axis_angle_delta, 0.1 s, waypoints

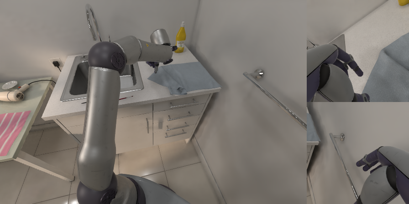R 395 -242 1225, 0 0 -100, 98 -20 0, 106, tips 16 -12 136, 28 115 137, 6 116 138, -18 116 134. L 647 340 987, 1 0 -100, -67 -74 -1, 17, tips 17 -24 137, 25 -78 138, 5 -37 98, -11 -30 88. Head 27 49. Camera 40 35 1442, 59 30 -75, 45 -89 0

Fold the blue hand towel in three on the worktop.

right position: 0.0 0.0 0.0
left position: 0.0 0.0 0.0; rotation: -0.13 -0.19 -0.97 0.8; gripper: 1.7; thumb: 0.0 0.0 0.0; index: 0.0 0.1 0.0; middle: 0.0 0.0 0.0; ring: 0.0 0.0 0.0
head: -0.1 0.0
